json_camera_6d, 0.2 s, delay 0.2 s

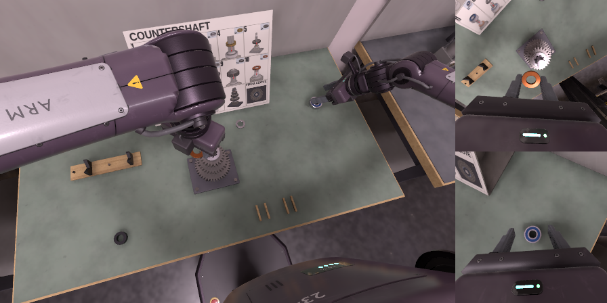R 329 -203 800, -41 -3 91, 68 -67 28, 70. L -68 -8 508, -4 35 94, 88 45 -13, 38. Base. Camera 1577, 5 -35 -94
{"right": {"position": [0.329, -0.203, 0.800], "rotation": [-0.607, -0.740, -0.290, 0.683, -0.672, 0.285], "gripper": 0.070}, "left": {"position": [-0.068, -0.008, 0.508], "rotation": [0.467, -0.821, 0.329, 0.883, 0.451, -0.126], "gripper": 0.038}, "base": [0.000, 0.000, 0.000]}

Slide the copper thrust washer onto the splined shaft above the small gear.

{"right": {"position": [0.330, -0.203, 0.800], "rotation": [-0.607, -0.740, -0.289, 0.683, -0.672, 0.285], "gripper": 0.070}, "left": {"position": [-0.032, -0.019, 0.521], "rotation": [0.467, -0.822, 0.327, 0.883, 0.451, -0.128], "gripper": 0.029}, "base": [0.000, 0.000, 0.000]}
